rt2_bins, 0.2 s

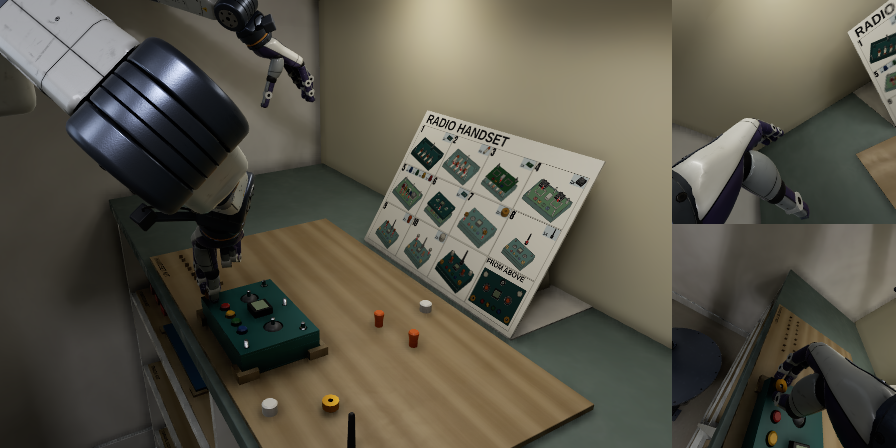R 305 -189 66, 0 -1 -100, 25 97 -1, 13, tips 15 33 124, 24 61 125, 6 60 125, -10 43 56, -22 42 51. L 664 167 269, 0 0 -100, -100 1 0, 96, tips 15 12 123, 21 -106 124, 4 -106 125, -13 -106 122, -28 -104 102. Base. Camera 21 -934 509, 53 75 -39, 82 -58 0

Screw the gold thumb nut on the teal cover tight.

0 127 127 128 128 129 76 255 128 128 128 128 128 128 128 128 128 128 128 128 128 128 128 128 128 128 128 128 128 0 128 128 128 128 128 128 128 128 128 128 128 128 128 128 128 128 128 128
